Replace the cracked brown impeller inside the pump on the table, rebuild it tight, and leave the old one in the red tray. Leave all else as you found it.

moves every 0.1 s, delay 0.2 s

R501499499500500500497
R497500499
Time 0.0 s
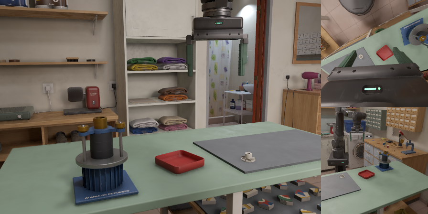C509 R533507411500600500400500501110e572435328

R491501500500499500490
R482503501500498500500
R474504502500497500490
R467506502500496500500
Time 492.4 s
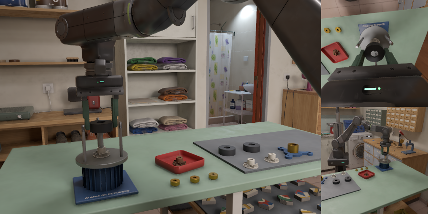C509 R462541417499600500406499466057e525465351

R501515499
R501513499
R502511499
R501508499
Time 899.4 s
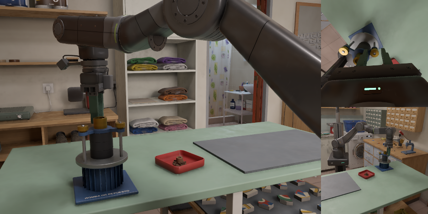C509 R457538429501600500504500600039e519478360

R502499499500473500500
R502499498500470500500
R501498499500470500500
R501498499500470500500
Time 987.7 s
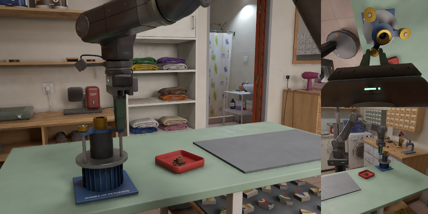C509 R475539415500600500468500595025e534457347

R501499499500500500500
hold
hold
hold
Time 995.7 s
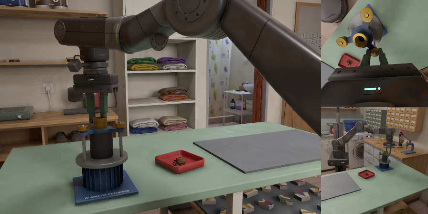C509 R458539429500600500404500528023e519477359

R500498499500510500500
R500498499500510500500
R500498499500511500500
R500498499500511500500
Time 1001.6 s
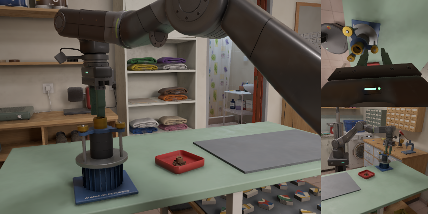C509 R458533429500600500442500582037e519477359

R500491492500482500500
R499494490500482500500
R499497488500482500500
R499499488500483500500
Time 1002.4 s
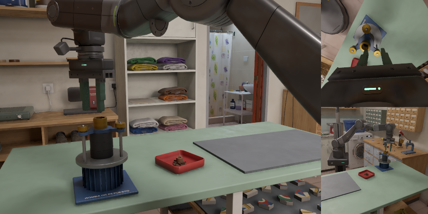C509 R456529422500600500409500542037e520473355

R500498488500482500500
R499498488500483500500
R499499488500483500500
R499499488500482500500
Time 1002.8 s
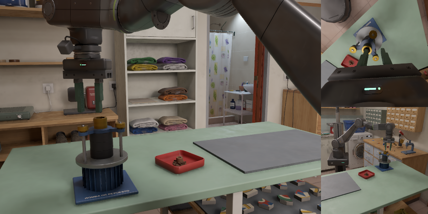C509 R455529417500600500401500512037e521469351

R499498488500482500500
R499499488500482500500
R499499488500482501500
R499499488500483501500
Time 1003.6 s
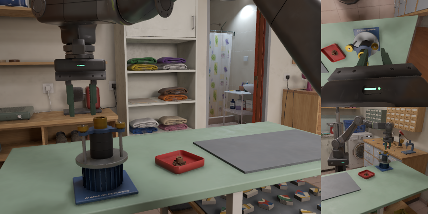C509 R453531407499600499408499460037e522464345

R502510499
R501509499
R501509498
R501507499
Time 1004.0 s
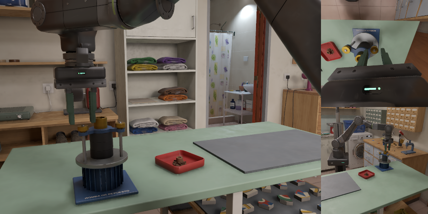C509 R453535407499600499410499456037e522464345

R501505499
R501503499
R501502499
hold
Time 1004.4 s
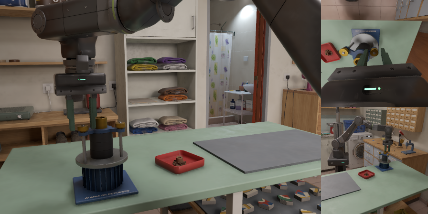C509 R453538407499600499410499456037e522465345

hold
R501499499501500500463
hold
R501498500
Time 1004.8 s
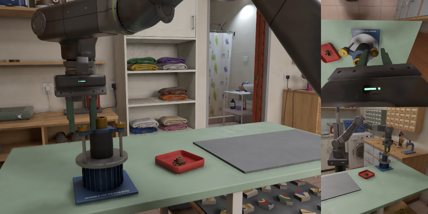C509 R453538407500600500410499457037e522465345

hold
hold
hold
hold
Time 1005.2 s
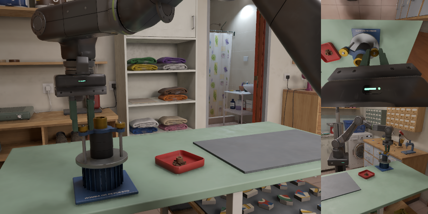C509 R454538407500600500410500457024e522465345

hold
R501499499500505500500
R501499499500509500500
R501499499500510500500
R501499499500510500500
R501499499500511500500
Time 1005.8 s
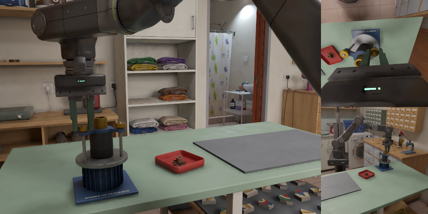C509 R454538407500600500406500466024e522465345

R501499499500511500500
R500499499500510500500
R500499499500510500500
R500499499500510500500
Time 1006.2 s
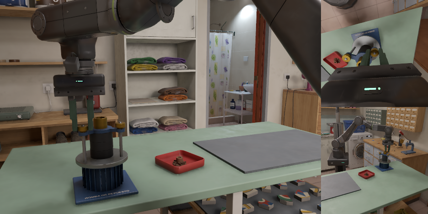C509 R454538407500600500402500482024e522465345

R501499499500510500500
R501499499500510500500
R501499499500510500500
R501499499500511500500
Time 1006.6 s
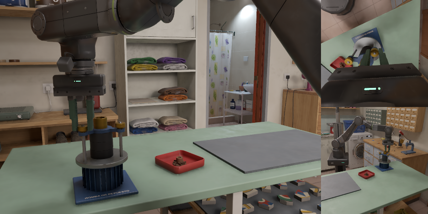C509 R454538407500600500400500498024e522465345

R501499499500511500500
R501499499500510500500
R501499499500510500500
R501499499500510500500
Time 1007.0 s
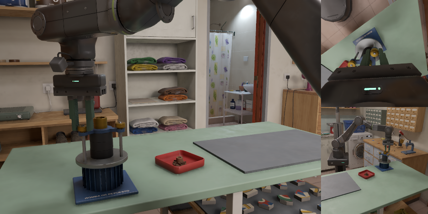C509 R454538407500600500401500514024e522465345

R501499499500511500500
R501499499500511500500
R501499499500510500500
R501499499500510500500
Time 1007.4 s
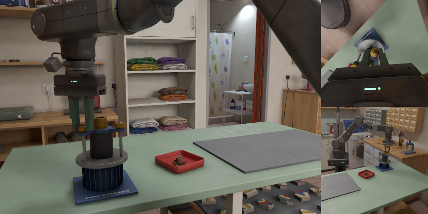C509 R454538407500600500404500530024e522465345

R501499499500511500500
R501499499500511500500
R501499499500510500500
R501499499500510500500
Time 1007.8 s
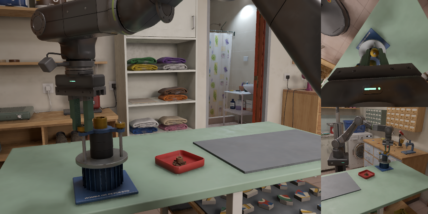C509 R454538407500600500410500544024e522465345

R501499499500511500500
R501499499500511500500
R501499499500510500500
R501499499500508500500
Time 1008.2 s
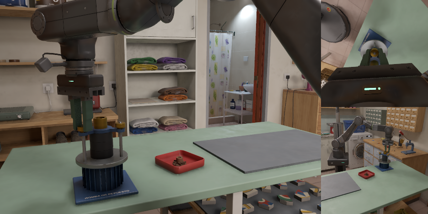C509 R454538407500600500418500558024e522465345

R501499499500505500500
R501499499500504500500
R501499499500504500500
R501499499500504500500
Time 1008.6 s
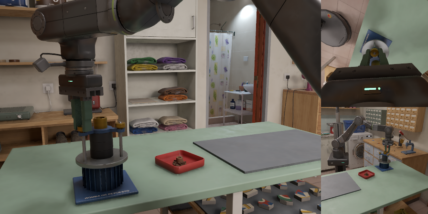C509 R454538407500600500424500565024e522465345

R501499499500504500500
R501499499500504500500
R501499499500504500500
R501499499500504500500
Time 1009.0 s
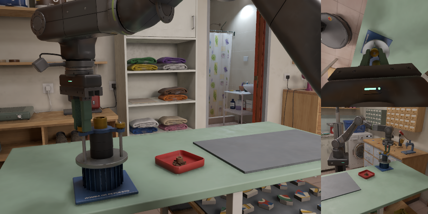C509 R454538407500600500427500569024e522465345

R501499499500504500500
R502499499500504500500
R502499499500504500500
R502499499500504500500
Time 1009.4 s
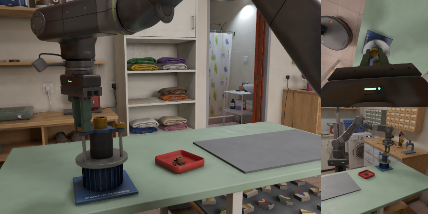C509 R454538407500600500431500572024e522465345

R502499499500505500500
R502499499500505500500
R502499499500504500500
R502499499500504500500
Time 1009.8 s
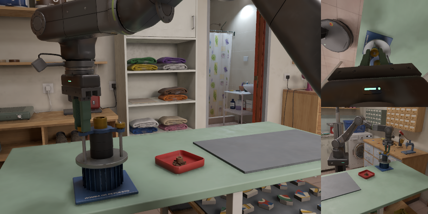C509 R454538407500600500434500576024e522465345

R502499499500504500500
R502499499500504500500
R502499499500504500500
R502499499500505500500
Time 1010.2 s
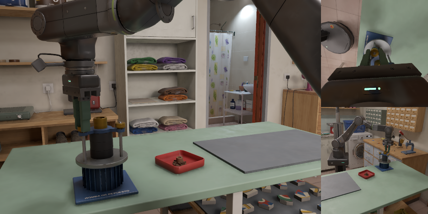C509 R454538407500600500439500579024e522465345

R502499499500505500500
R502499499500504500500
R502499499500504500500
R502499499500505500500
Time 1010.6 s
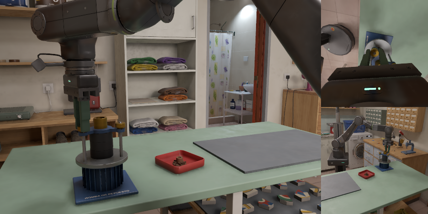C509 R454538407500600500443500582024e522465345

R502499499500505500500
R501499499500504500500
R501499499500504500500
R501499499500505500500
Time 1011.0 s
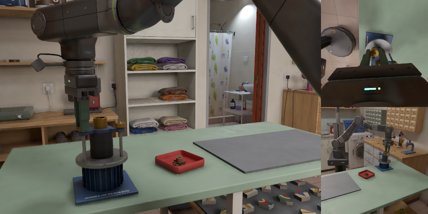C509 R454538407500600500447500585024e522464345

R501499499500505500500
R501499499500499500500
hold
hold
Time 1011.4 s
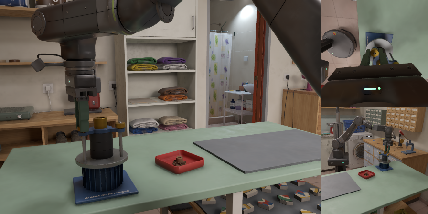C509 R454538407500600500450500586024e522465345

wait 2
R501499499500501500500
R501499499500503500500
R501499499500505500500
R501499499500505500500
hold
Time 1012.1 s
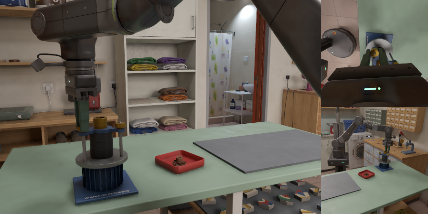C509 R454538407500600500451500587024e522465345

hold
hold
hold
hold
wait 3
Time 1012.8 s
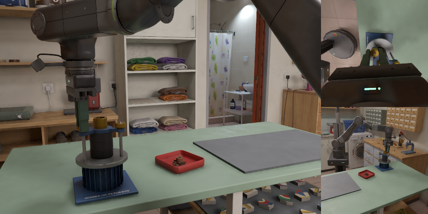C509 R454538407500600500453500588024e522465345

hold
R501499499500503500500
R501499499500505501500
R501499499500505501500
R501499499500505500500
hold
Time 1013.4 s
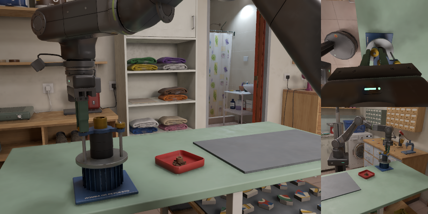C509 R454538407499600500457500590024e522465345

hold
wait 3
R501499499500501500515
R501499499500501500512
hold
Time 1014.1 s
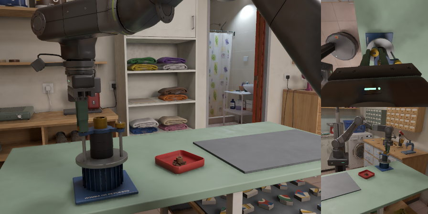C509 R454538407500600500459500591024e522465345

hold
hold
hold
R501497499
R501493499
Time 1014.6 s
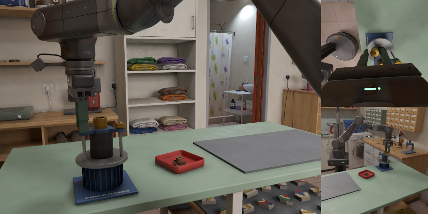C509 R454538407500600500459500591036e522465345

R501487499
R502481499500499500500
R508481501500497500500
R518486505500495500500
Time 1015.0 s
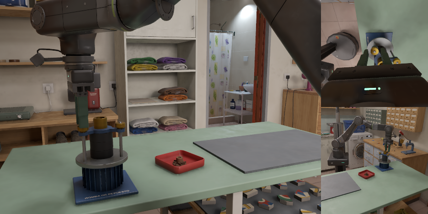C509 R454534407500600500459500591036e522464345

R526492508500494500500
R529495509500494500500
R529497509500494500500
R529499509500494500500
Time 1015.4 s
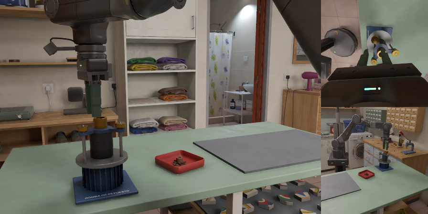C509 R462529410500600500452500588036e527460345

R525504508500494500500
R518511506501496500500
R511516503501498500500
R505517500500499500500
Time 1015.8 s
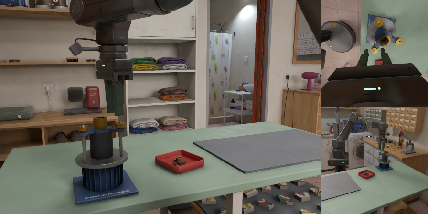C509 R474532414499600500444499583036e535455346

R502513499
R501509499
R501504499
R501501499
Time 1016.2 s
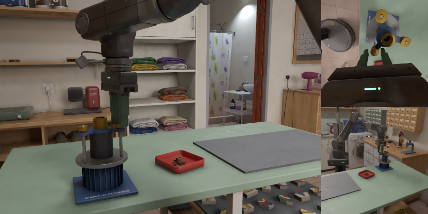C509 R475538414500600500443500582036e534456347

hold
hold
R501499499500500500464
hold
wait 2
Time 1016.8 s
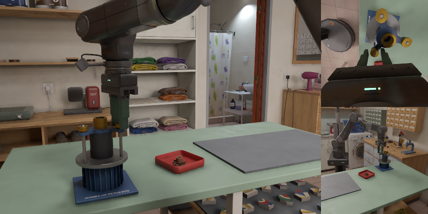C509 R475539414500600500443500582033e534456347

hold
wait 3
R501499499500504500500
R501499499500508500500
R501499499500511500500
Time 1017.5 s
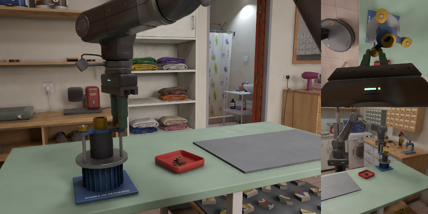C509 R475539414500600500444500583023e534456347

R502499499500511500500
hold
hold
R501499499500502500500
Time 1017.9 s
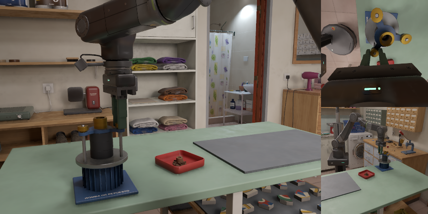C509 R475539414500600500454500589024e534456347

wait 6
R501499499500501500514
R501499499500501500512
hold
hold
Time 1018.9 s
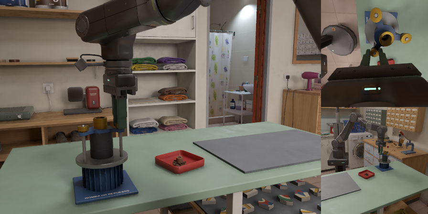C509 R475539414500600500454500589024e534456347

hold
hold
R501498499
R502495499
R502491499
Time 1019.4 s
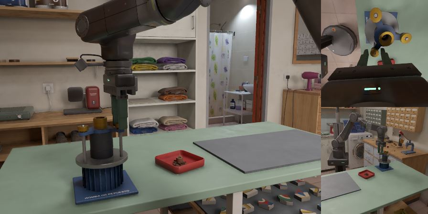C509 R475538414500600500455500589036e534456347

R501487499
R500484499500496500500
R498482501500489500500
R495485505500484500500
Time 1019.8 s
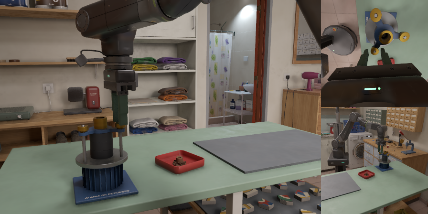C509 R475535414500600500455500589036e535456347

R490491509501483500500
R486497511500483500500
R486499511500483500500
R486499512500483500500
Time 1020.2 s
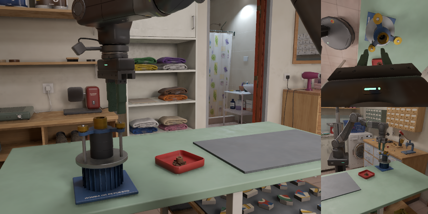C509 R472529417500600500437500578036e533457348

R486498513500483500500
R486500513500483500500
R486500512500483500500
R487501511500483501500
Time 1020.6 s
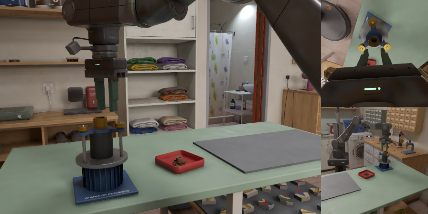C509 R465529423500600500419500558036e526466353

R488505510501484501500
R492510508501489500500
R497514503500495500500
R501514500
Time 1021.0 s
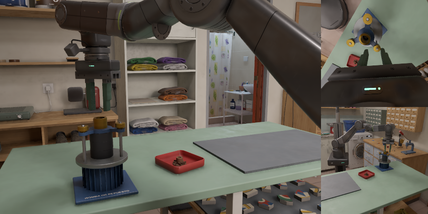C509 R458531429500600500406500534036e519477359

R502511499
R502508499
R501506499
R501503499
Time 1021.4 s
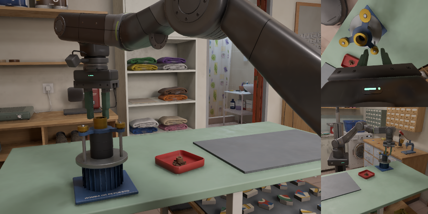C509 R458537429500600500405500531036e519477360

hold
hold
hold
R501499498500500500464
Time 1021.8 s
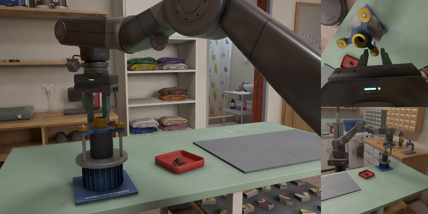C509 R458539430500600500405500531036e519477360

R501499497
hold
hold
R501498499
hold
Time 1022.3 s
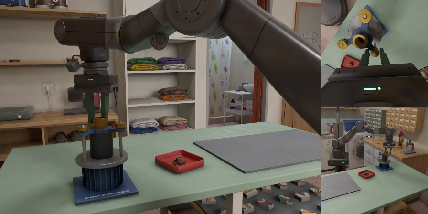C509 R457539429500600500405500531024e519477359

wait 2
R502498499500504500500
R502498499500508500500
R501498498500509500500
R501498498500509500500
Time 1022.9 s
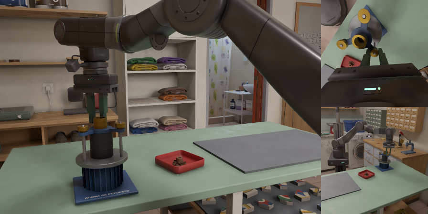C509 R457539429500600500406500535023e519477359

R501498498500506500500
hold
hold
hold
